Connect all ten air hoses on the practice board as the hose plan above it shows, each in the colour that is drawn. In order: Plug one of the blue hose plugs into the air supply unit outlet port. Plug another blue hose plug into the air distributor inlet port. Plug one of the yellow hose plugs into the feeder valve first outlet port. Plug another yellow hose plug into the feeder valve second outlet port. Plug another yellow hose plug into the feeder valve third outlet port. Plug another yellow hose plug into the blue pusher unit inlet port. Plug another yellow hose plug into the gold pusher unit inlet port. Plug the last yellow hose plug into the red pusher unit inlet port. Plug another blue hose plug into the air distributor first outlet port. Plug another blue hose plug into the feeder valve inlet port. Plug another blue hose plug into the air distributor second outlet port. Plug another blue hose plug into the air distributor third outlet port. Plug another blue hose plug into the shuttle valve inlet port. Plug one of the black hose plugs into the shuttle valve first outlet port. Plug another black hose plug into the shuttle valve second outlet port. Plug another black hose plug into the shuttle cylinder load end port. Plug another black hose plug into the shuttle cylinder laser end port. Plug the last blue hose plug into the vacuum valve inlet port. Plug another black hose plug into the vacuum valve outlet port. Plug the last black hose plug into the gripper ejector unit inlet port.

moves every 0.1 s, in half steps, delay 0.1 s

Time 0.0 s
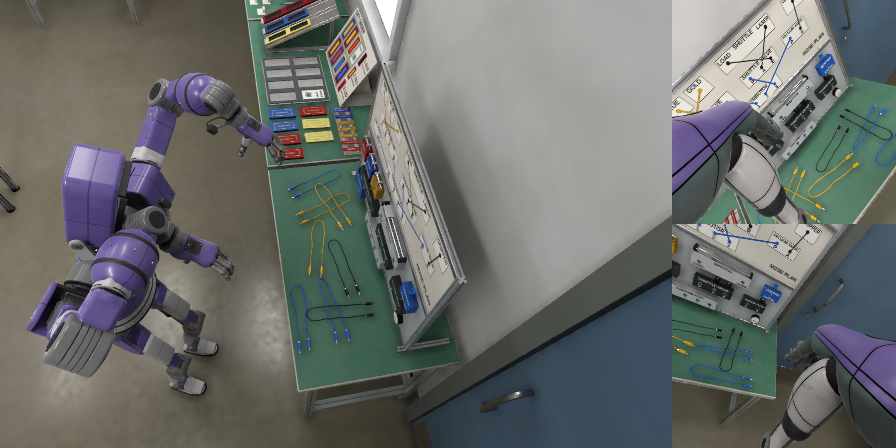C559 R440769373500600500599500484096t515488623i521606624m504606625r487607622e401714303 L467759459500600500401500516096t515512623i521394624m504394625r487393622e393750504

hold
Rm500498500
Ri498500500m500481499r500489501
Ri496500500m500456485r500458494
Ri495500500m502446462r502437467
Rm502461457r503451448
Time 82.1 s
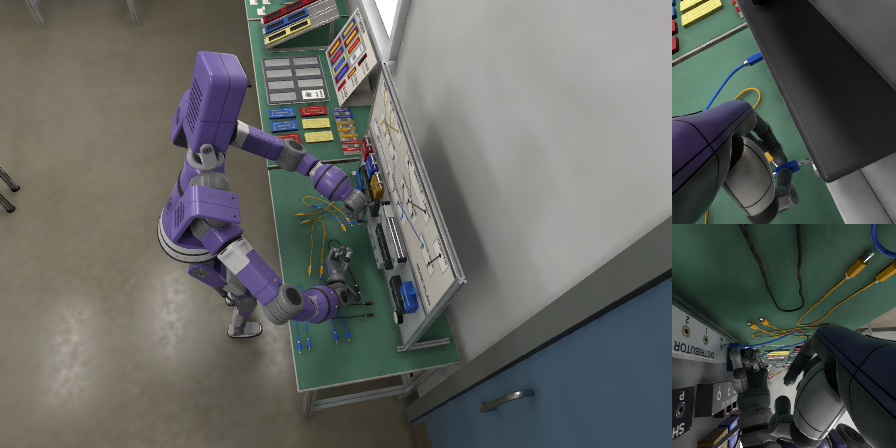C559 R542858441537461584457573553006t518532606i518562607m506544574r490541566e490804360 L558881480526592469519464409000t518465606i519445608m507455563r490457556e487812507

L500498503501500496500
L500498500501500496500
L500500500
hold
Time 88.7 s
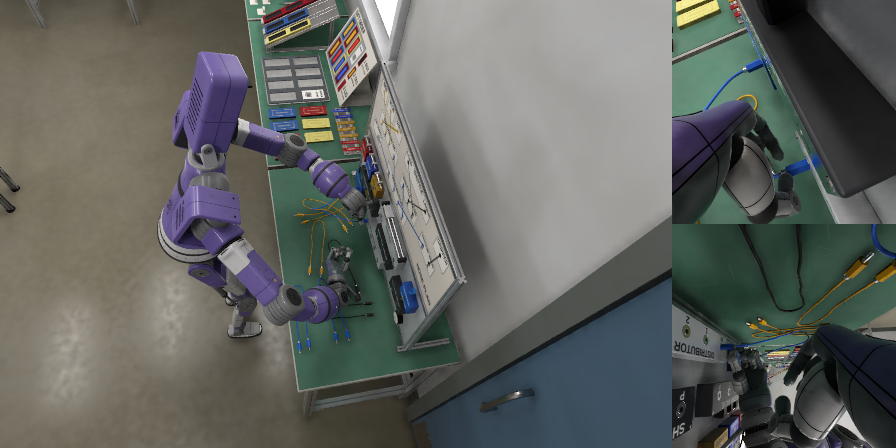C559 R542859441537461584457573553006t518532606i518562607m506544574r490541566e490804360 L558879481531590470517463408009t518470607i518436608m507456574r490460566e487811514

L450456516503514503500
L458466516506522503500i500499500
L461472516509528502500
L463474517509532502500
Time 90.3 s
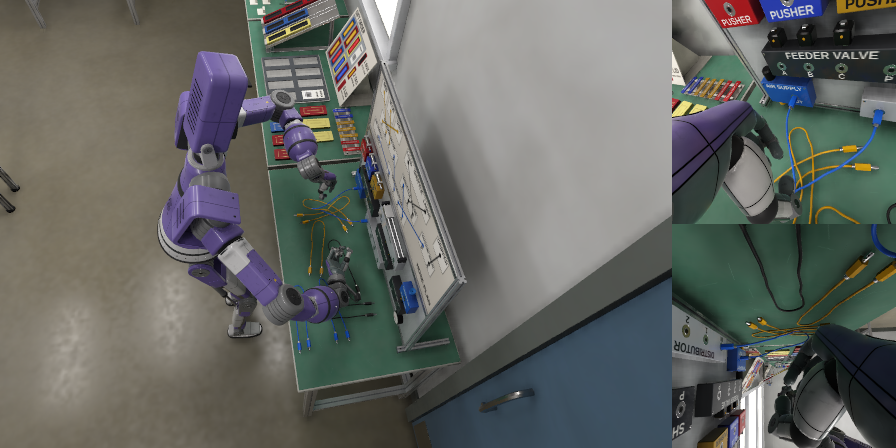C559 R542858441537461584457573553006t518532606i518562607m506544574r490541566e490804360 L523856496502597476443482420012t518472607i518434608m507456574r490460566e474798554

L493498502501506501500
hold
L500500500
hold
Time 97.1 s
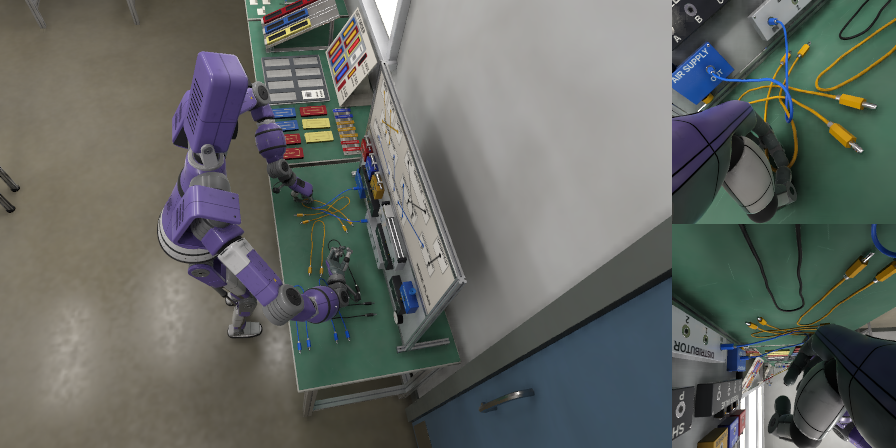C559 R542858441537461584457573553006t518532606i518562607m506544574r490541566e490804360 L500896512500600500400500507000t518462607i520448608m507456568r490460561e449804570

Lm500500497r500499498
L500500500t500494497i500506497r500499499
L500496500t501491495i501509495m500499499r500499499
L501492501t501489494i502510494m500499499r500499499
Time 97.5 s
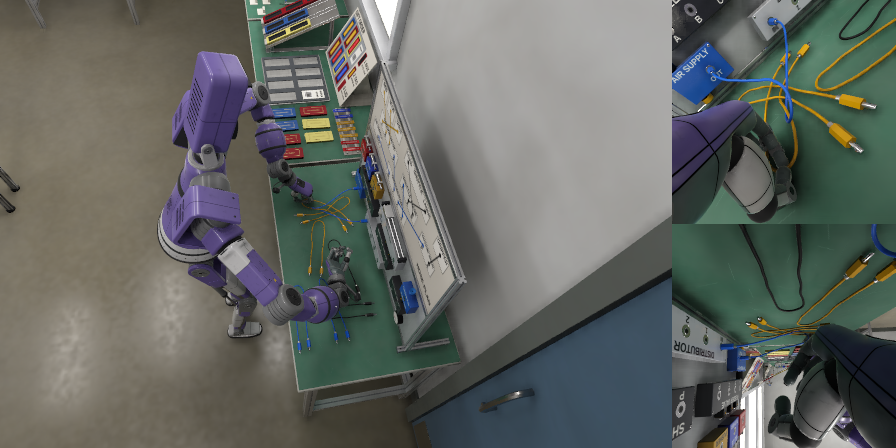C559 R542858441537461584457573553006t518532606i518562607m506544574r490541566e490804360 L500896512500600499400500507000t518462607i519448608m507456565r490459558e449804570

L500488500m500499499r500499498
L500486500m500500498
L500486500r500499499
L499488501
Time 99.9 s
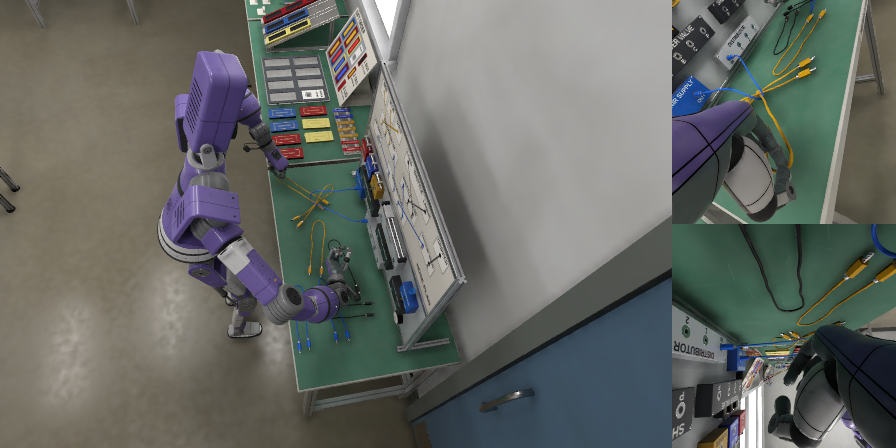C559 R542859441537461584457573553006t518532606i518562607m506544574r490541566e490804361 L470885538500600501421499561000t518461607i519449608m507455562r490457556e413782582

L485492522500508500500
L479494529500510503500
L477494536500510500500
L476492541500510500500e460496493
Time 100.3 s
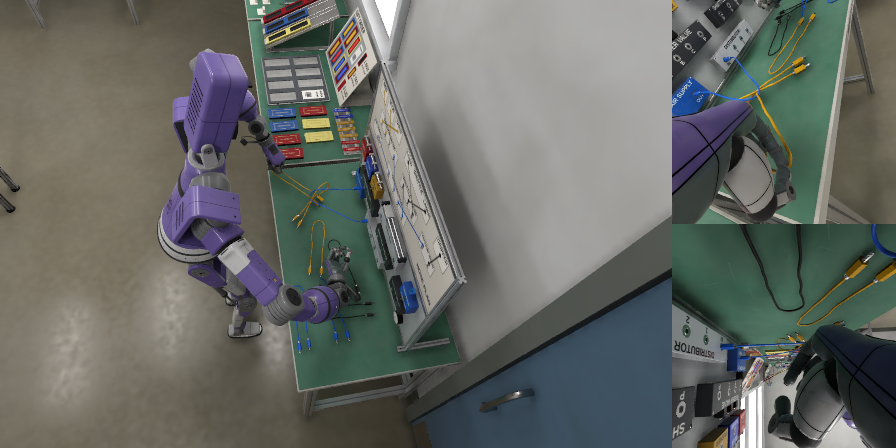C559 R542858441537461584457573553006t518532606i518562607m506544574r490541566e490804360 L467884544500600501425499566000t518461607i519448608m507455562r490457556e406781581

L476490543500510500500
Re501500501 L474488546500510500500e464492492
L471488549500510500500
L470486551500510500500e473490491
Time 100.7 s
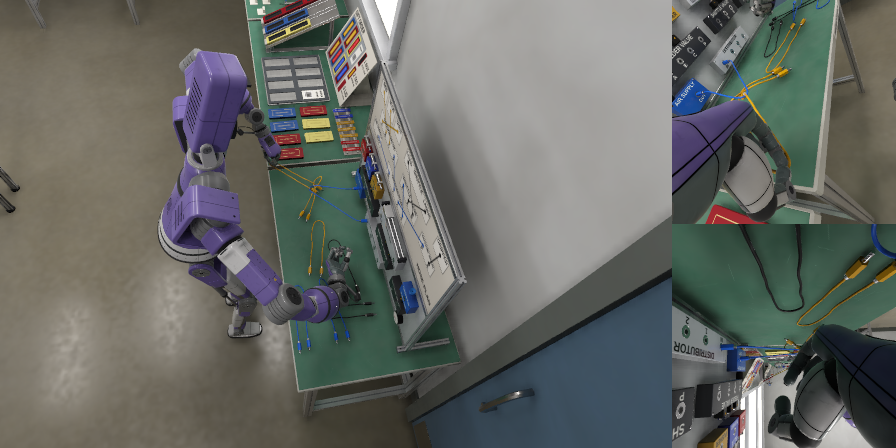C559 R542859441537461584457573553006t518532606i518562607m506544574r490541566e490804361 L462881553500600501430500571000t518461607i519448608m507455562r490457556e397780579

L474488549500510500500
L473494541500508503500i505521485
L476500532500506503500e494496497
L478504524i505523484
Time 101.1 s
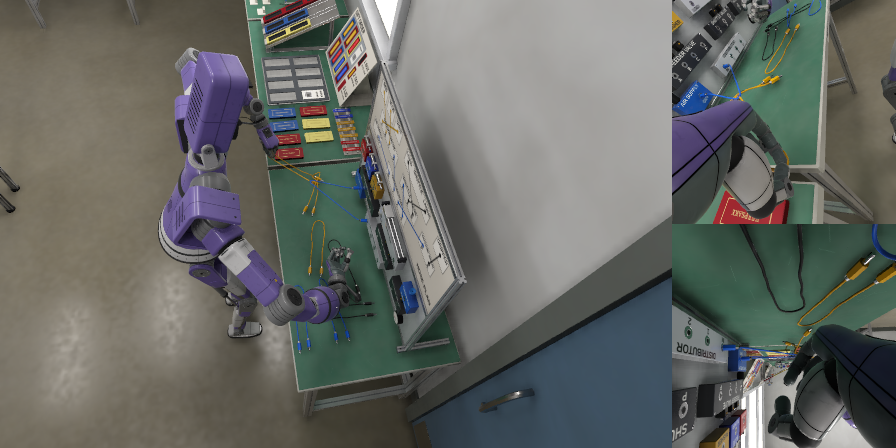C559 R543859440537461584457573553006t518532606i518562607m506544574r490541566e490804360 L460878561501600500434500575000t517457607i518444609m507455562r490457556e393779578

hold
Lt503489491i506525480
Li505522483
Li505521483
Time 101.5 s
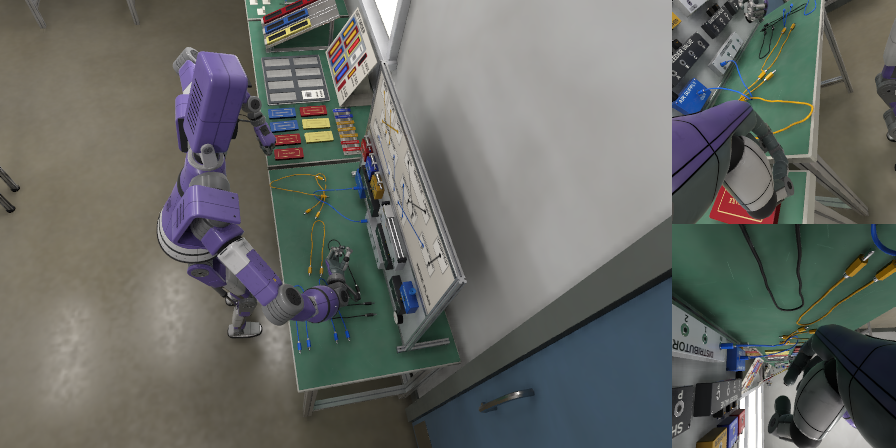C559 R542858441537461584457573553006t518532606i518562607m506544574r490541566e490804360 L456879564500600500434500575000t518457604i519447609m507455562r490457556e392778578

hold
L501500499i505519485
L504500498
hold
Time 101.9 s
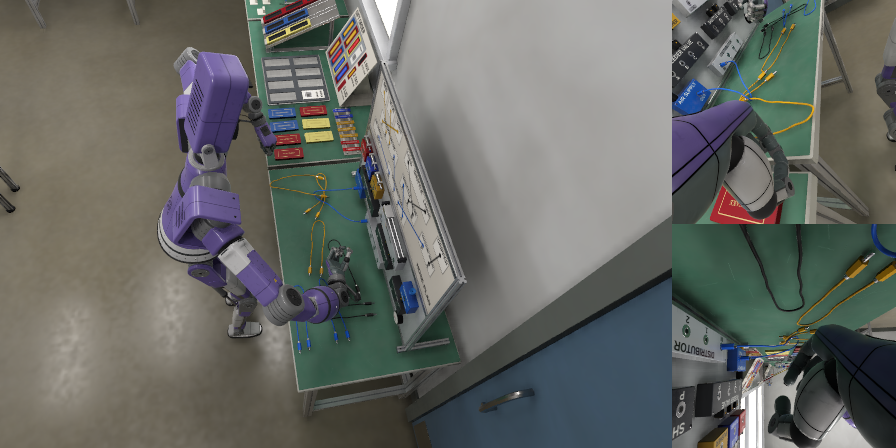C559 R542858441537461584457573553006t518532606i518562607m506544574r490541566e490804360 L457879563500600500435500576000t518457605i519448609m507455562r490457556e393779578

hold
hold
hold
hold
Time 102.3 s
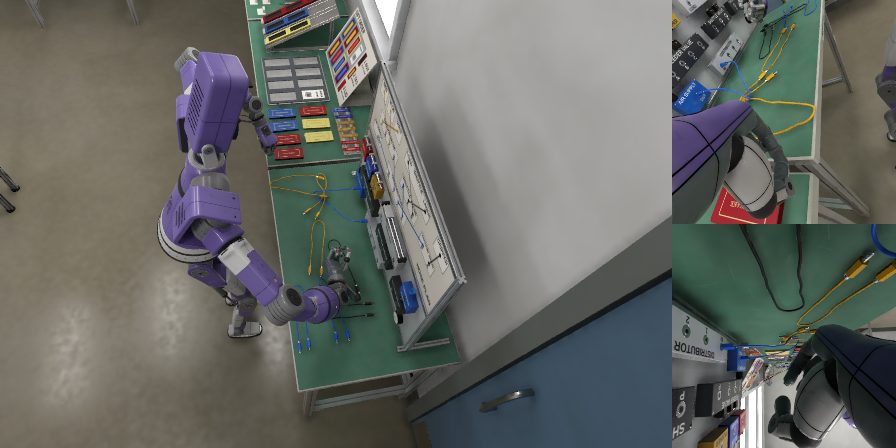C559 R542858441537461584457573553006t518532606i518562607m506544574r490541566e490804360 L457879563500600500435500576000t518457605i519448609m507455562r490457556e393779578

hold
hold
hold
hold
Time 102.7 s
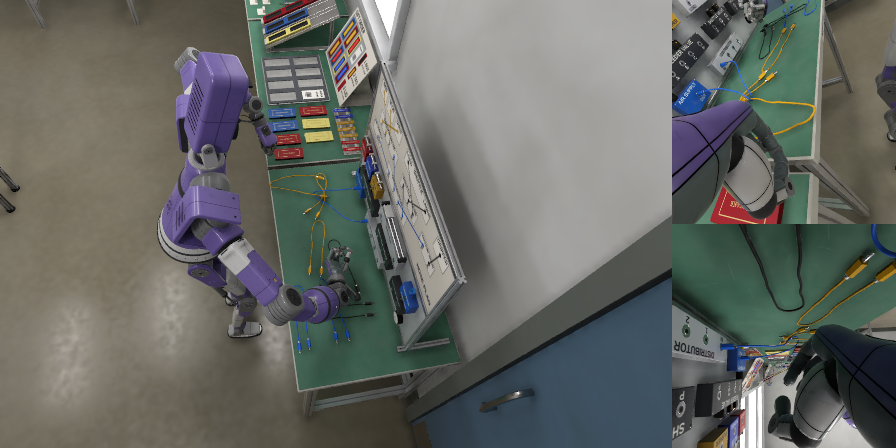C559 R542858441537461584457573553006t518532606i518562607m506544574r490541566e490804360 L457879563500600500435500576000t518457605i519448609m507455562r490457556e393779578

hold
hold
L506500500500494500500i504518485
L515498498499484499500t501489493i503513489m500500502r500501502
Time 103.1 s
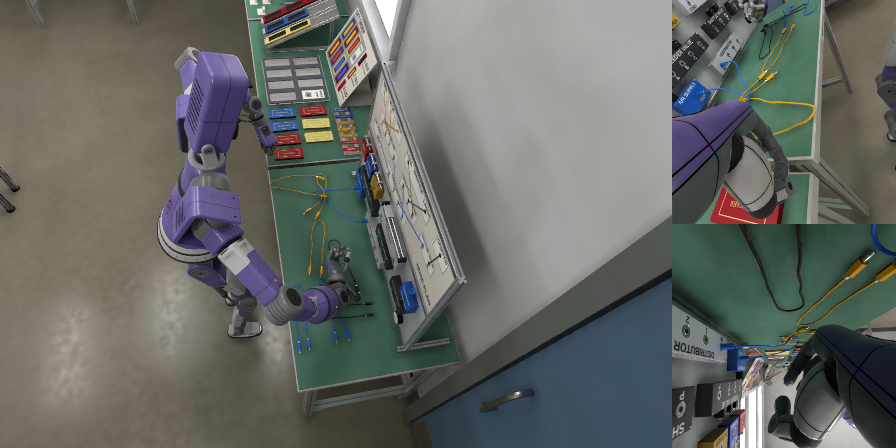C559 R542858441537461584457573553006t518532606i518562607m506544574r490541566e490804360 L458879563500600500433500575000t518457605i519448609m507455562r490457556e393778578

L525496493497476500500t500499499i501503495m500501507r500503506
L531494490499470501500t500504501i500498498m500503509r500501507
L534494490499466501500t499507502i499495499m499501506r500501506
L534496490499466501500t500505503i500497500m499500503r500501505
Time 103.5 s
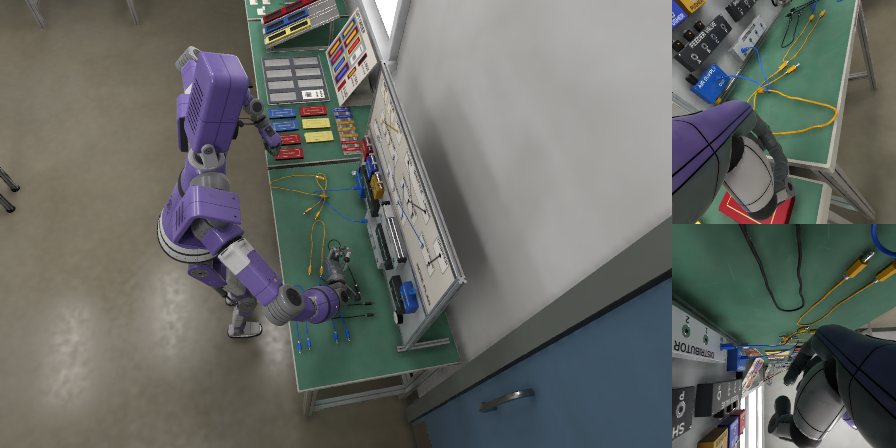C559 R542858441537461584457573553006t518532606i518562607m506544574r490541566e490804360 L463878562499600499421500561000t518459604i519446608m507458570r490459563e394778579

L534496490497466500500t500505501i500496500m500500502r500501503
L532496489497468500500m500500502
L529494489500472500500t500503500i499497500m500499502
L524496489497474500500
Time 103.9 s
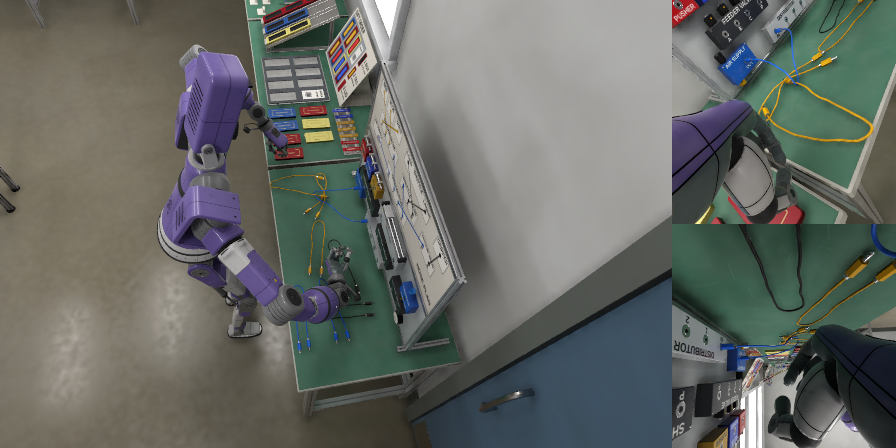C559 R542858441537461584457573553006t518532606i518562607m506544574r490541566e490804360 L471877559499600497408500538001t518465606i519441608m506457573r490460566e399776580

L521496492497476500500t500502500i499498500
L524494492497476500500t500502500
L527494492499472501500
L529494492499470501500t500502500i500498500
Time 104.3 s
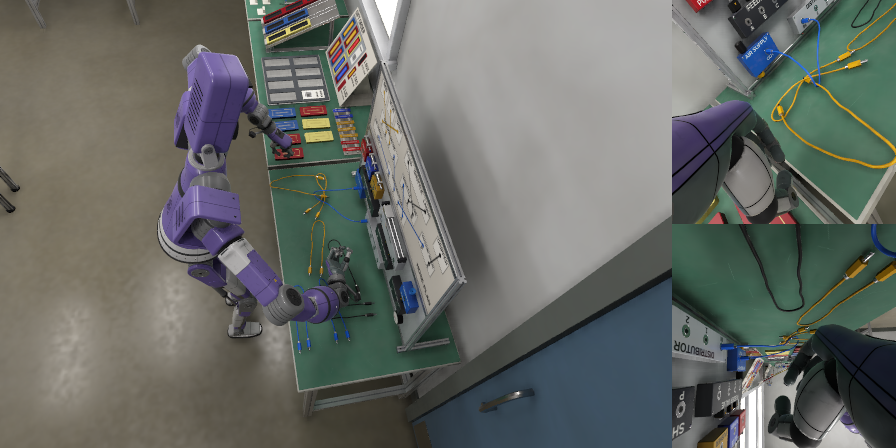C559 R542858441537461584457573553006t518532606i518562607m506544574r490541566e490804360 L475876558499600495403500523004t517467606i518439608m506457574r490460566e400777580

L532494494499468499500
L532496492499466499500t500502500i500498500
L532496492499464501500
L532498492497466500500t500502501i500498500
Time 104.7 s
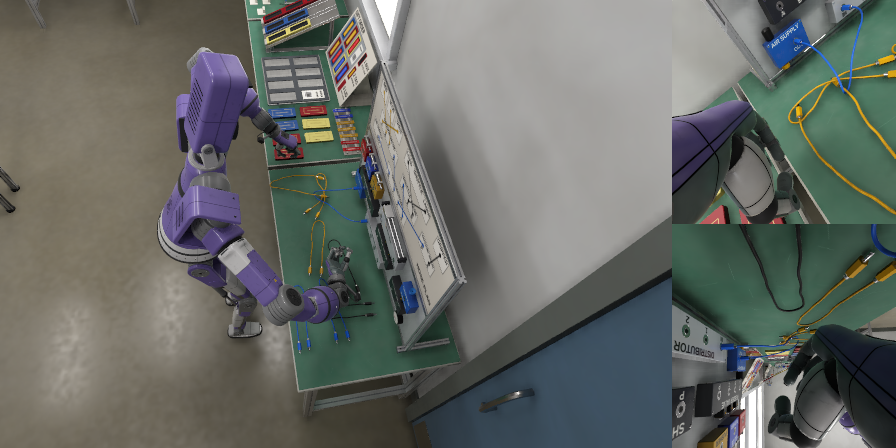C559 R542858441537461584457573553006t518532606i518562607m506544574r490541566e490804360 L482875556500600494400500499007t517469606i518437608m506457574r490460566e403780581

L532502492499466499500
L531504490499466499500t500501500
L532506489499466499500
L534508490497466497500e550518499
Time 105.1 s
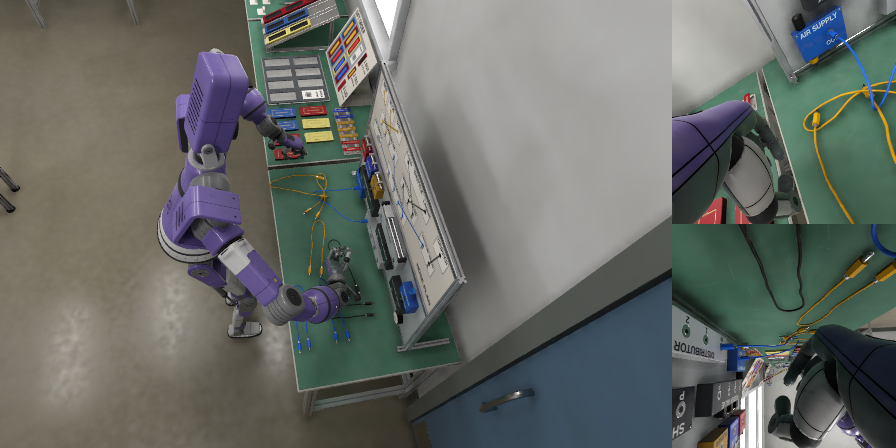C559 R542858441537461584457573553006t518532606i518562607m506544574r490541566e490804360 L490876553503600493405500470009t517470606i518435608m506457574r490460566e415782582

L534512490497464497500
L531514490499466499500
L535510489499466499500
L533510487499466499500
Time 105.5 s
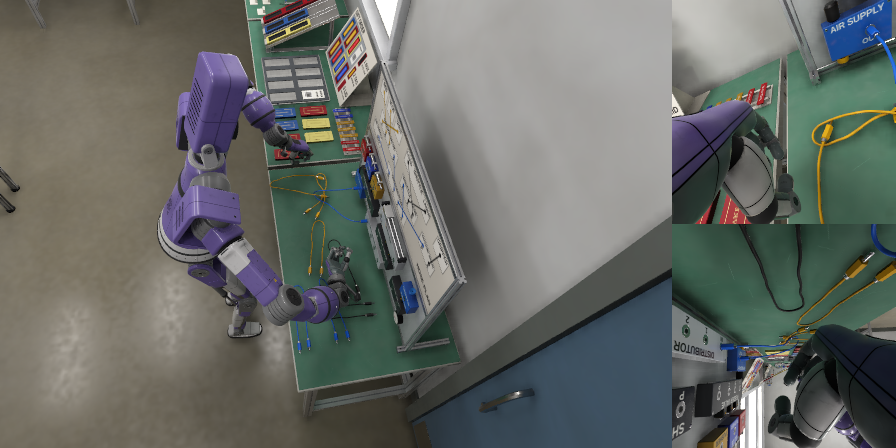C559 R542858441537461584457573553006t518532606i518562607m506544574r490541566e490804360 L498878551506599492416501446010t517470606i518435608m506457574r490460566e427786581

L532512489500466500500
L534510490500468500500
L536510490499468499500
L535510489499466499500
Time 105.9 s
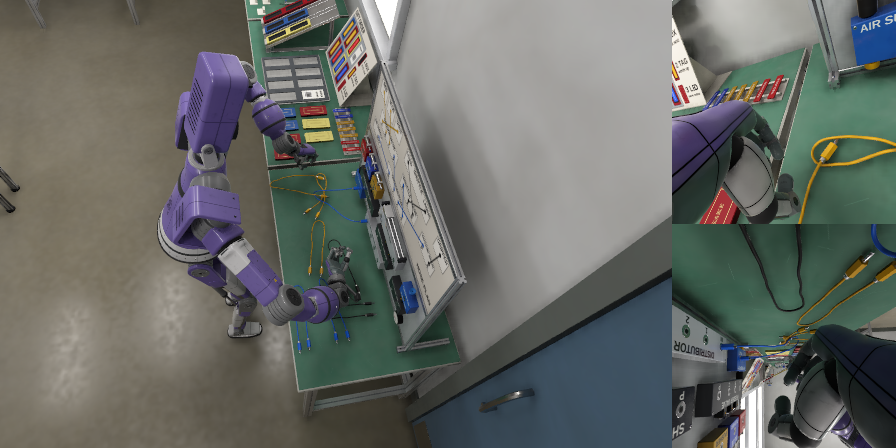C559 R542858441537461584457573553006t518532606i518562607m506544574r490541566e490804360 L505880549509599493432501427010t517470606i518435608m506457574r490460566e439791578

L535508489499466499500
L534508490499468499500
L535510489499466499500e554518471
L533514487501468499500
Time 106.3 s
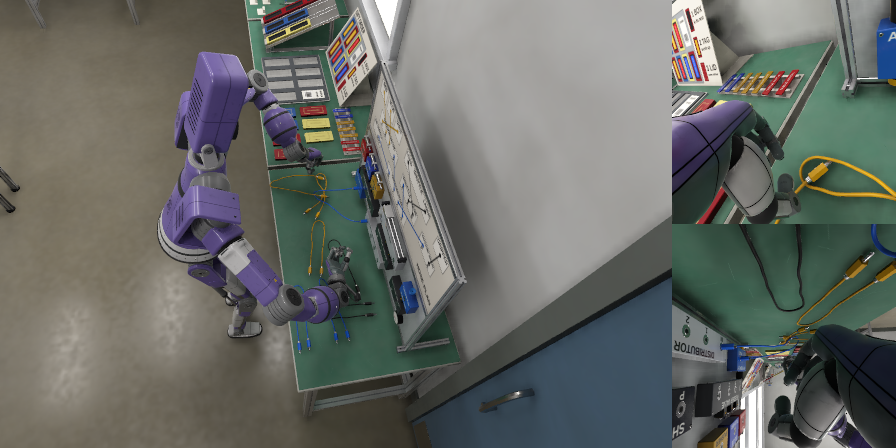C559 R542858441537461584457573553006t518532606i518562607m506544574r490541566e490804360 L513883547512599494454500411010t517470606i518435608m506457574r490460566e450796573

L529524486501474499500
L518534489500482500500
L507532495500490500500
L501522499
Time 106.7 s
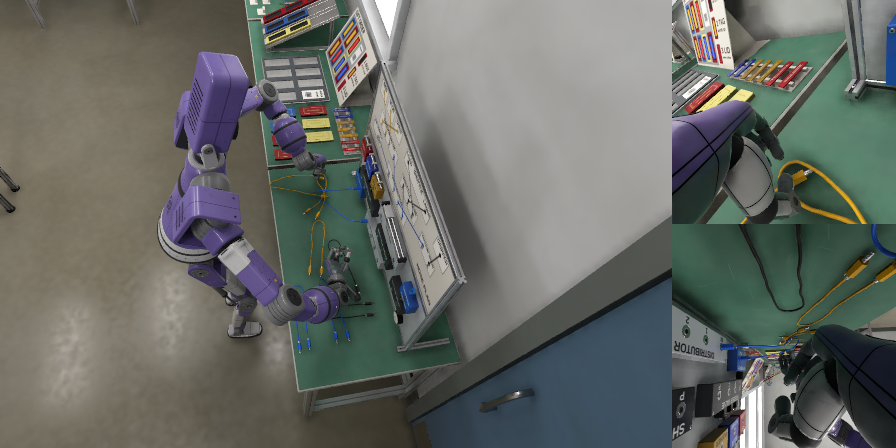C559 R542859441537461584457573553006t518532606i518562607m506544574r490541566e490804360 L518888544513599496467500406010t517470606i518435608m506457574r490460566e457800568

L500510500
hold
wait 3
L499500501
L496500502
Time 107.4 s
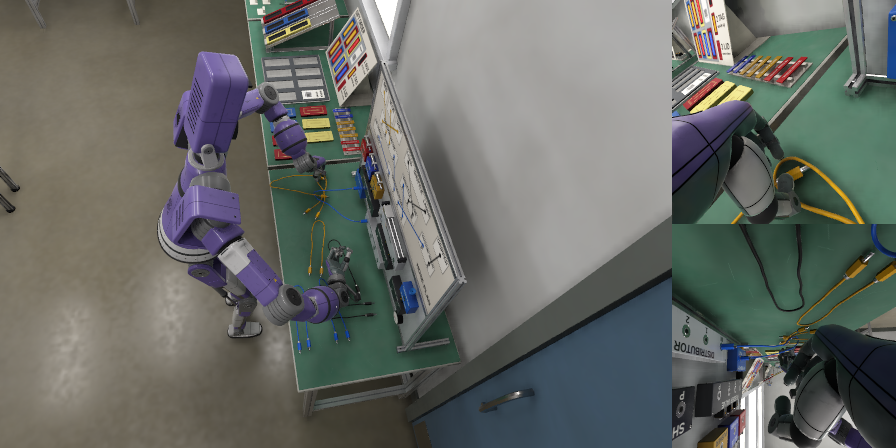C559 R542858441537461584457573553006t518532606i518562607m506544574r490541566e490804360 L518890544513599496467501406010t517470606i518435608m506457574r490460566e458802566

L496500502
hold
hold
hold
L501504499499500499500
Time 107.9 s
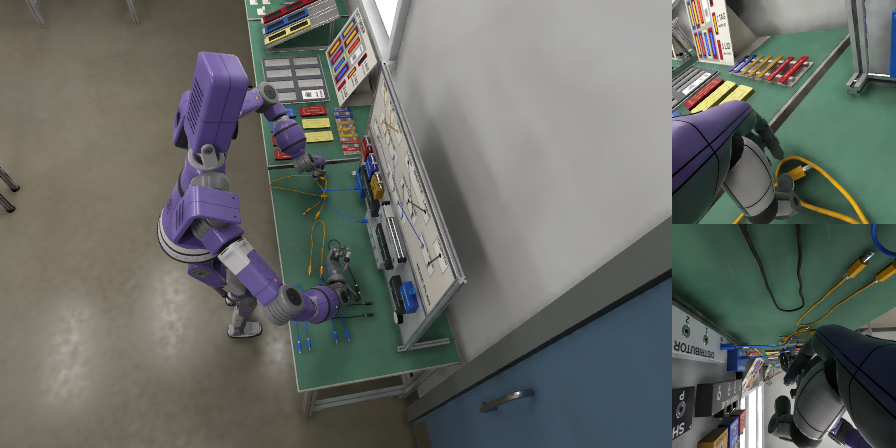C559 R542858441537461584457573553006t518532606i518562607m506544574r490541566e490804360 L517890545513599496467501406010t517470606i518435608m506457574r490460566e457802567

L503508500
L503514500
L504516498
L503518500500502500500
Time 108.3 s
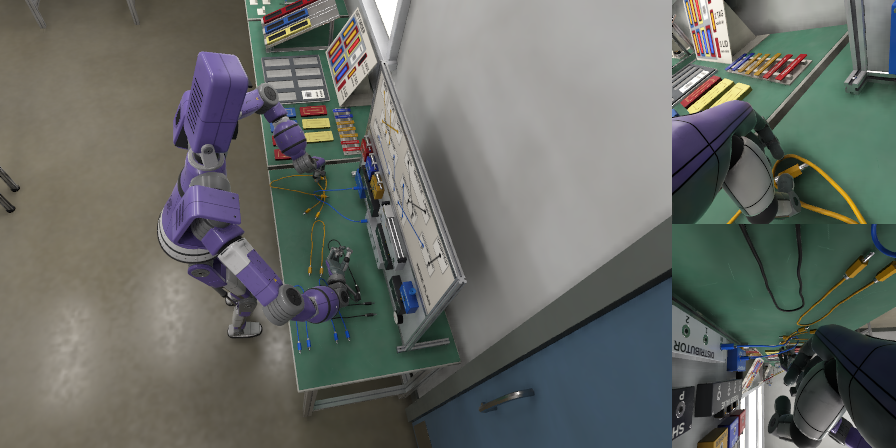C559 R542858441537461584457573553006t518532606i518562607m506544574r490541566e490804360 L518892545513599496467500406010t517470606i518435608m506457574r490460566e457803566

L501518501
L501514501
L500510500e506498497
hold
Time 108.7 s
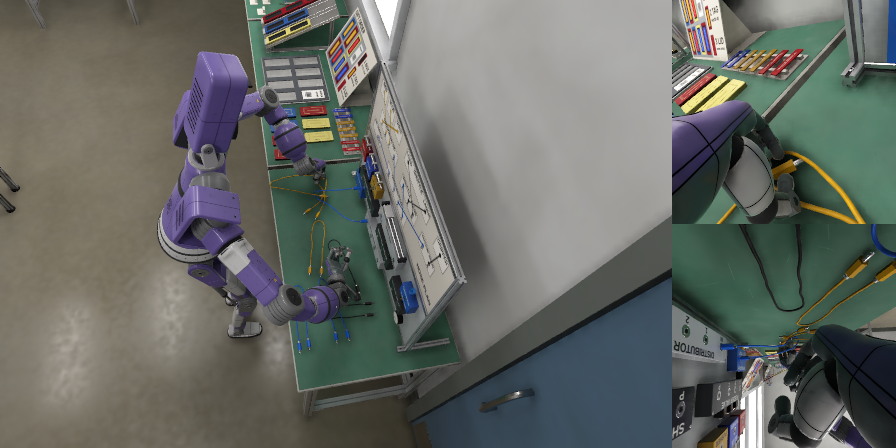C559 R542858441537461584457573553006t518532606i518562607m506544574r490541566e490804360 L518896545514599495466500406009t517470606i518435608m506457574r490460566e458804565

Li499500500
L500502500499500501500
hold
hold
